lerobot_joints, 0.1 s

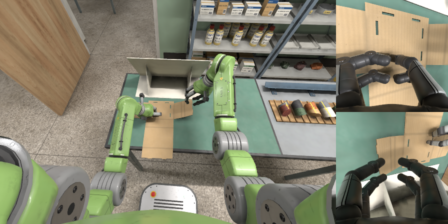R joints -2 14 41 60 145 146 40, 567 -87 974, -1 37 -93, -4 93 37, 24, tips 19 -20 147, 18 20 146, -18 19 146, -18 -19 147. L joints 1 -24 54 72 49 -93 122, 528 115 877, 39 -35 -85, 1 -93 38, 0, tips 0 -1 147, 18 -11 108, -18 -11 108, -18 11 108. Torso joints 762. Base. Head 4 58. Camera 99 4 1594, 53 4 -85, 7 -100 0
{"right_j1.pos": -2.1, "right_j2.pos": 13.5, "right_j3.pos": 40.8, "right_j4.pos": 59.8, "right_j5.pos": 144.6, "right_j6.pos": 146.5, "right_j7.pos": 40.2, "right_grip.pos": 19, "right_thumb_x.pos": 18.8, "right_thumb_y.pos": -20.4, "right_thumb_z.pos": 146.5, "right_index_x.pos": 18.4, "right_index_y.pos": 19.6, "right_index_z.pos": 146.4, "right_middle_x.pos": -18.4, "right_middle_y.pos": 18.9, "right_middle_z.pos": 146.5, "right_ring_x.pos": -18.4, "right_ring_y.pos": -19.1, "right_ring_z.pos": 146.6, "left_j1.pos": 0.8, "left_j2.pos": -24.4, "left_j3.pos": 53.5, "left_j4.pos": 72.4, "left_j5.pos": 48.9, "left_j6.pos": -93.2, "left_j7.pos": 122.1, "left_grip.pos": 0, "left_thumb_x.pos": -0.1, "left_thumb_y.pos": -0.7, "left_thumb_z.pos": 147.0, "left_index_x.pos": 18.4, "left_index_y.pos": -10.7, "left_index_z.pos": 107.9, "left_middle_x.pos": -18.4, "left_middle_y.pos": -11.2, "left_middle_z.pos": 108.4, "left_ring_x.pos": -18.4, "left_ring_y.pos": 11.2, "left_ring_z.pos": 108.3, "t1.pos": 761.8, "forward.pos": 0.0, "left.pos": 0.0, "turn_left.pos": 0.0, "pan.pos": 4.1, "tilt.pos": 58.1}

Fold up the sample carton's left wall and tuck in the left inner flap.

{"right_j1.pos": -2.4, "right_j2.pos": 14.2, "right_j3.pos": 40.0, "right_j4.pos": 59.3, "right_j5.pos": 144.9, "right_j6.pos": 146.0, "right_j7.pos": 40.8, "right_grip.pos": 13, "right_thumb_x.pos": 18.8, "right_thumb_y.pos": -15.6, "right_thumb_z.pos": 146.6, "right_index_x.pos": 18.4, "right_index_y.pos": 15.1, "right_index_z.pos": 146.4, "right_middle_x.pos": -18.4, "right_middle_y.pos": 14.5, "right_middle_z.pos": 146.4, "right_ring_x.pos": -18.4, "right_ring_y.pos": -14.7, "right_ring_z.pos": 146.6, "left_j1.pos": 0.6, "left_j2.pos": -23.9, "left_j3.pos": 52.6, "left_j4.pos": 71.5, "left_j5.pos": 48.3, "left_j6.pos": -92.5, "left_j7.pos": 121.7, "left_grip.pos": 0, "left_thumb_x.pos": 0.2, "left_thumb_y.pos": -0.9, "left_thumb_z.pos": 147.5, "left_index_x.pos": 18.4, "left_index_y.pos": -10.8, "left_index_z.pos": 107.8, "left_middle_x.pos": -18.4, "left_middle_y.pos": -11.4, "left_middle_z.pos": 108.2, "left_ring_x.pos": -18.4, "left_ring_y.pos": 11.4, "left_ring_z.pos": 108.2, "t1.pos": 761.2, "forward.pos": 0.1, "left.pos": -0.1, "turn_left.pos": 0.0, "pan.pos": 4.1, "tilt.pos": 58.1}
